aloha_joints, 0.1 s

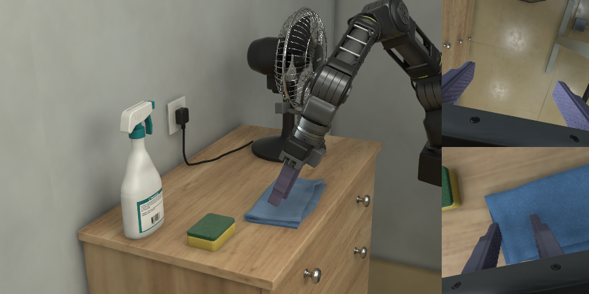R joints 10 35 1 74 -46 64 -83, 617 -433 53, 10 -37 -92, -100 -3 -9, 41. L joints -45 39 -24 72 -3 79 25, 534 -7 141, 0 0 -100, 0 100 0, 110. Torso joints 580. Camera 1678 6 584, -83 -45 -34, -47 88 -3
[-0.782, 0.688, -0.422, 1.265, -0.056, 1.382, 0.443, 1.00, 0.177, 0.613, 0.019, 1.285, -0.803, 1.125, -1.450, 0.38, 0.580]

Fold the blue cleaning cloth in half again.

[-0.782, 0.688, -0.422, 1.265, -0.056, 1.383, 0.443, 1.00, 0.178, 0.623, 0.022, 1.276, -0.818, 1.114, -1.486, 0.38, 0.580]
